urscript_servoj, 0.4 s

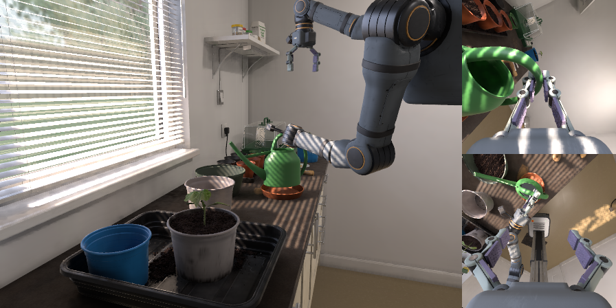R joints 96 -22 20 3 -116 23, 626 15 498, 0 0 -100, 0 -100 0, 106. L joints 10 -9 86 -118 36 1, 666 31 252, 82 -57 -10, -9 -31 95, 13. Torso joints 944. Camera -396 807 425, 89 -42 -19, -43 -90 -1
servoj([1.6810, -0.3877, 0.3446, 0.0445, -2.0170, 0.4042]) # right
rq_move(0) # right
servoj([0.1803, -0.1606, 1.4963, -2.0526, 0.6319, 0.0115]) # left
rq_move(224) # left
set_torso([0.944])

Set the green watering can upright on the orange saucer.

servoj([1.6721, -0.3886, 0.3612, 0.0409, -2.0250, 0.4042]) # right
servoj([0.1745, -0.1642, 1.4664, -2.0155, 0.6160, -0.0525]) # left
rq_move(255) # left
